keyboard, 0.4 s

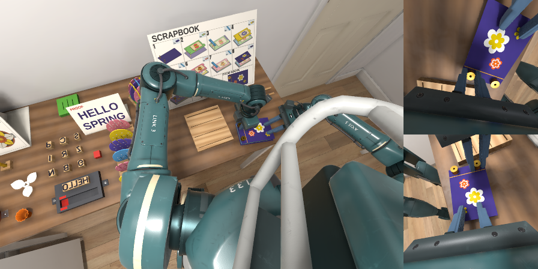R 307 701 308, -62 78 -12, -19 -1 98, 28. L 190 702 322, 1 100 0, 31 0 -95, 18. Base. Camera 1596, 4 93 36, 100 -4 0

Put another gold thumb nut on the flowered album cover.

L> d1 z10
